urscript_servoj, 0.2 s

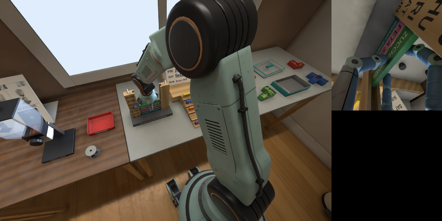R joints -11 23 110 -16 29 29, 485 68 109, 20 -7 -98, 97 -9 20, 46, tips 0 -8 143, 36 21 146, -38 22 147. Torso joints 255. Base. Camera 39 178 693, 52 -25 -82, -43 -90 0
servoj([-0.1870, 0.3940, 1.9138, -0.2743, 0.5143, 0.5079])
rq_move(172)
set_thumb([0.000, -0.008, 0.143])
set_index([0.036, 0.021, 0.146])
set_middle([-0.038, 0.022, 0.147])
set_torso([0.255])
set_base([0.000, 0.000, 0.0000])

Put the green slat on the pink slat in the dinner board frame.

servoj([-0.1916, 0.3948, 1.9123, -0.2848, 0.5184, 0.5163])
rq_move(181)
set_index([0.032, 0.016, 0.146])
set_middle([-0.038, 0.022, 0.146])
